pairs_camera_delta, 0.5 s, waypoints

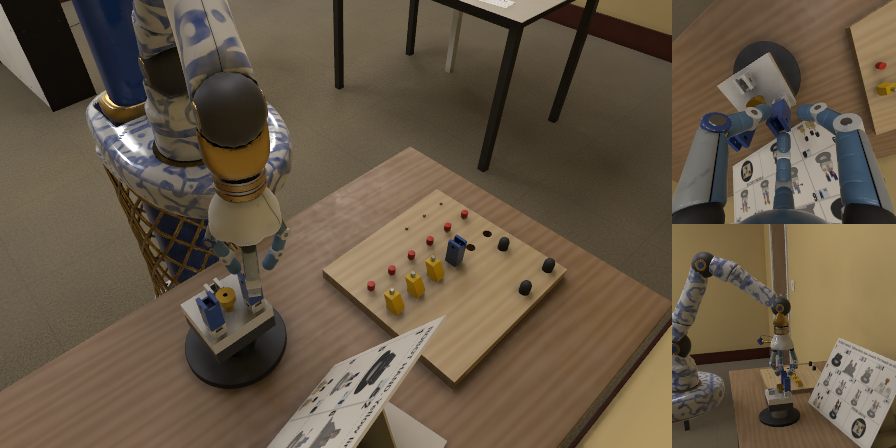R -114 64 689, -3 71 70, 95 24 -21, 35, tips 0 -26 146, 22 13 146, -23 13 147. Base. Camera 704, -2 -71 -71

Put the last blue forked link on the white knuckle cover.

position x=+95 y=-52 z=+5 rotation rx=+0.4 ry=-6.4 rz=-7.0 grip=+1 thumb thumb_x=+0 thumb_y=+1 thumb_z=+0 index index_x=+1 index_y=+0 index_z=+0 middle middle_x=+0 middle_y=+0 middle_z=+0 | base forward=+0 left=+0 turn_left=+0.0
